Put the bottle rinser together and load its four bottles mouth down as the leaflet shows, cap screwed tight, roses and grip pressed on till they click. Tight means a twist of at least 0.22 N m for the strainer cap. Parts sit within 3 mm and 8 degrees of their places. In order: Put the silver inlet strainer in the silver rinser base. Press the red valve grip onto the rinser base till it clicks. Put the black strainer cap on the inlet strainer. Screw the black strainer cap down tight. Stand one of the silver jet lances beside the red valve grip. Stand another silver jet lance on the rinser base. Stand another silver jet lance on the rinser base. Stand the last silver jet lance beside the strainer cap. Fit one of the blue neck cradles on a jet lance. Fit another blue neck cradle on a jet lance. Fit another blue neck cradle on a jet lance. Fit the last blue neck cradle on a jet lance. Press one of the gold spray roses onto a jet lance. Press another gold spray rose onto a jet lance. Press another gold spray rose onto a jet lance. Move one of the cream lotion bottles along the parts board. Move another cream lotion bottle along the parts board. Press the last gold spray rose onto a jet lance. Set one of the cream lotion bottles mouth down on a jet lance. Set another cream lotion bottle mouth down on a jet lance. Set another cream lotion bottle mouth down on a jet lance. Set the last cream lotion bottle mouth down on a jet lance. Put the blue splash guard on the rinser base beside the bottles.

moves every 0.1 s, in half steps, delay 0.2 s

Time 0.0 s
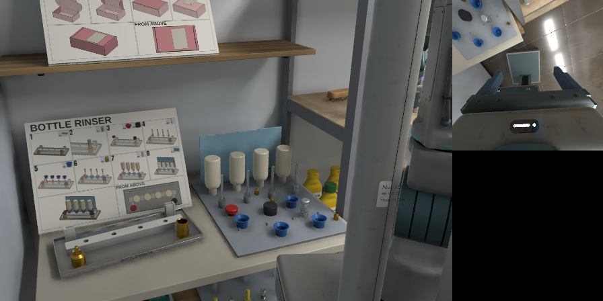C522 R593587476500600500600500504110e577488400

hold
B502500505
B508500518
B516501537
B523501554
R497500503 B527502564
B529502567
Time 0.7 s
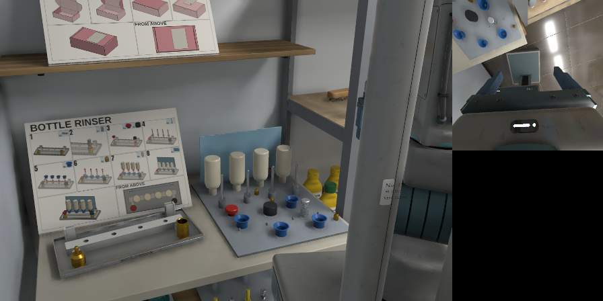C522 R586587481500600500599500511110e576488403

B529502565
B526501557
B520501545
R501500498 B513501530
hold
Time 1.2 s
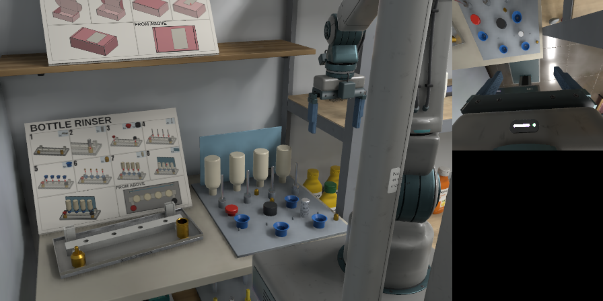C522 R561587495500600500594500533110e569488416

R504500499
hold
hold
hold
hold
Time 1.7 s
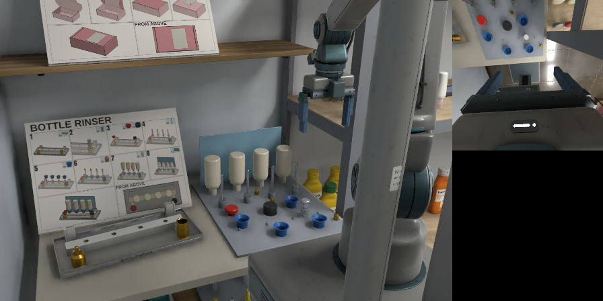C522 R557587496500600500593500536110e567488419

hold
R500504500
R500512500e500512500
R500522500e500524500
R500532500e499536498
R500540500e500540500
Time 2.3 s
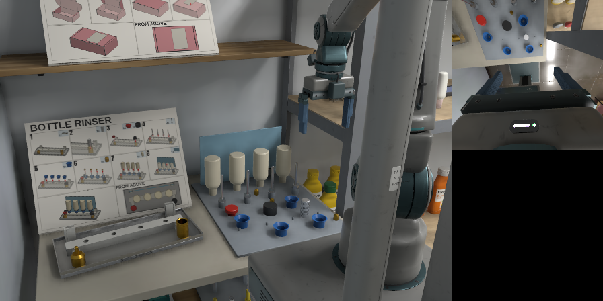C522 R557588496500600500593500536110e567488419

R500552500e501542504
R500552500e502542506
R500546500e501542502
R500540500e500542500
R500540500e500542500
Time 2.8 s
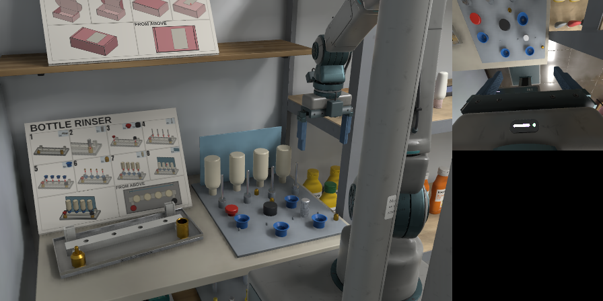C522 R557599496500600500593500536110e567499419

R500542500e500542500
R500542500e500542500
R500542500e500542500
R500540500e499542498
R500542500e499542498
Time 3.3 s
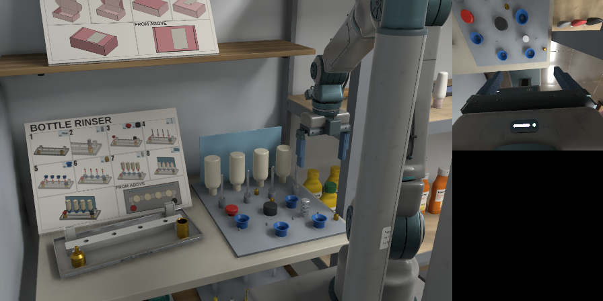C522 R557610496500600500593500536110e567510420

R500542500e500542500
R500542500e500542500
R500540500e500542500
R500542500e500542500
R500542500e500542500
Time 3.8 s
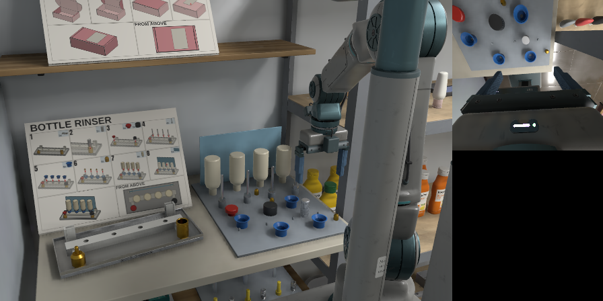C522 R557622496500600500593500536110e567521420

R500542500e500542500
R500540500e499542498
R500538500e499542498
R502530499e498542494
R500518500e498532494
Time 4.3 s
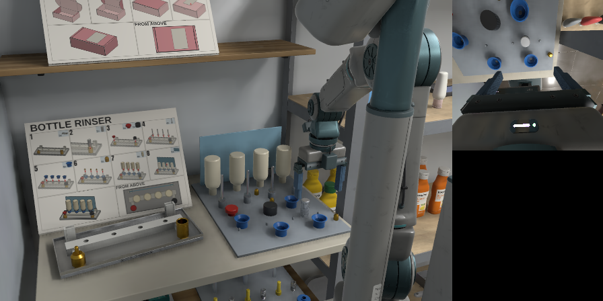C522 R557633496500600500593500536110e567532419

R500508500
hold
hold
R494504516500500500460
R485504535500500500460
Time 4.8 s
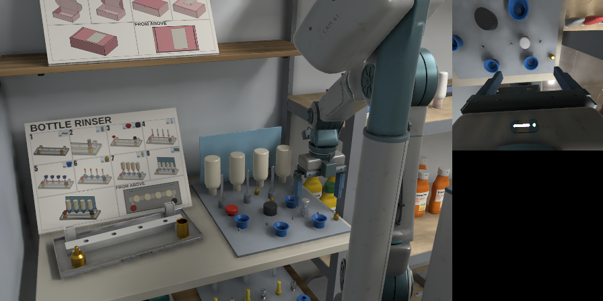C522 R557637496500600500593500536110e567538418

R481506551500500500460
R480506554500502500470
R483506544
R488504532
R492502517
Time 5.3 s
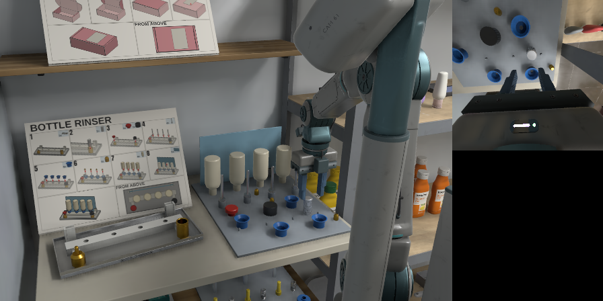C522 R553638505500600500593500536039e568539428

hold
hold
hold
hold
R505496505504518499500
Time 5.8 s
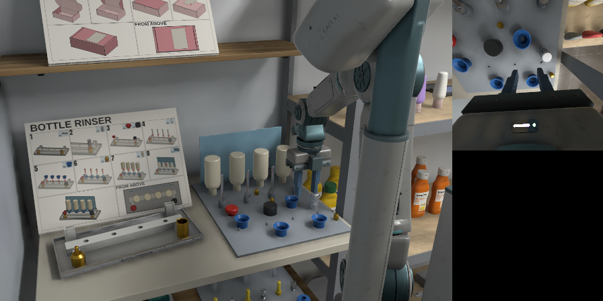C522 R551639509500600500593500536039e568540433

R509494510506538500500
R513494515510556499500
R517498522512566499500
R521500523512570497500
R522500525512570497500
